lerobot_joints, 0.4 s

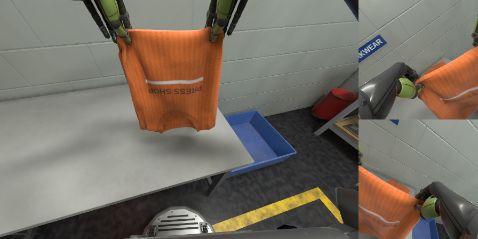R joints 116 37 -66 109 75 -97 70, 461 -103 1228, 26 14 -96, 97 0 26, 1, tips 13 42 122, 23 57 126, 3 59 126, -13 52 122, -28 52 109. L joints 133 41 -87 110 84 -84 74, 458 104 1227, 26 -14 -95, -96 0 -27, 0, tips 20 -43 123, 21 -59 126, 4 -51 125, -13 -48 121, -27 -50 109. Torso joints 359. Base. Head -3 48. Camera 101 -4 1326, 67 -4 -74, -5 -100 0
{"right_j1.pos": 116.1, "right_j2.pos": 37.5, "right_j3.pos": -66.0, "right_j4.pos": 109.0, "right_j5.pos": 75.2, "right_j6.pos": -97.2, "right_j7.pos": 70.3, "right_grip.pos": 1, "right_thumb_x.pos": 13.2, "right_thumb_y.pos": 42.1, "right_thumb_z.pos": 122.5, "right_index_x.pos": 22.6, "right_index_y.pos": 57.2, "right_index_z.pos": 126.0, "right_middle_x.pos": 3.2, "right_middle_y.pos": 58.5, "right_middle_z.pos": 125.9, "right_ring_x.pos": -13.1, "right_ring_y.pos": 51.7, "right_ring_z.pos": 122.0, "right_little_x.pos": -27.7, "right_little_y.pos": 51.5, "right_little_z.pos": 109.3, "left_j1.pos": 132.7, "left_j2.pos": 40.8, "left_j3.pos": -86.8, "left_j4.pos": 109.9, "left_j5.pos": 83.9, "left_j6.pos": -83.6, "left_j7.pos": 73.7, "left_grip.pos": 0, "left_thumb_x.pos": 20.0, "left_thumb_y.pos": -42.5, "left_thumb_z.pos": 122.9, "left_index_x.pos": 21.5, "left_index_y.pos": -58.8, "left_index_z.pos": 126.5, "left_middle_x.pos": 3.9, "left_middle_y.pos": -51.5, "left_middle_z.pos": 124.6, "left_ring_x.pos": -12.8, "left_ring_y.pos": -47.7, "left_ring_z.pos": 121.3, "left_little_x.pos": -27.2, "left_little_y.pos": -49.6, "left_little_z.pos": 109.5, "t1.pos": 359.3, "forward.pos": 0.0, "left.pos": 0.0, "turn_left.pos": 0.0, "pan.pos": -3.0, "tilt.pos": 48.0}

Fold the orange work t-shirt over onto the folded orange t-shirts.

{"right_j1.pos": 116.0, "right_j2.pos": 37.4, "right_j3.pos": -66.1, "right_j4.pos": 108.8, "right_j5.pos": 75.1, "right_j6.pos": -97.0, "right_j7.pos": 70.2, "right_grip.pos": 0, "right_thumb_x.pos": 20.3, "right_thumb_y.pos": 73.8, "right_thumb_z.pos": 104.6, "right_index_x.pos": 19.5, "right_index_y.pos": 35.0, "right_index_z.pos": 115.8, "right_middle_x.pos": 4.4, "right_middle_y.pos": 46.0, "right_middle_z.pos": 119.9, "right_ring_x.pos": -12.7, "right_ring_y.pos": 50.4, "right_ring_z.pos": 122.0, "right_little_x.pos": -27.6, "right_little_y.pos": 51.5, "right_little_z.pos": 109.3, "left_j1.pos": 132.5, "left_j2.pos": 40.8, "left_j3.pos": -86.8, "left_j4.pos": 109.7, "left_j5.pos": 83.9, "left_j6.pos": -83.5, "left_j7.pos": 73.5, "left_grip.pos": 0, "left_thumb_x.pos": 20.0, "left_thumb_y.pos": -74.8, "left_thumb_z.pos": 104.7, "left_index_x.pos": 19.8, "left_index_y.pos": -33.4, "left_index_z.pos": 115.2, "left_middle_x.pos": 4.8, "left_middle_y.pos": -42.7, "left_middle_z.pos": 120.1, "left_ring_x.pos": -12.8, "left_ring_y.pos": -48.5, "left_ring_z.pos": 121.3, "left_little_x.pos": -27.0, "left_little_y.pos": -49.6, "left_little_z.pos": 109.5, "t1.pos": 359.3, "forward.pos": 3.9, "left.pos": 0.1, "turn_left.pos": 0.1, "pan.pos": -3.0, "tilt.pos": 48.0}
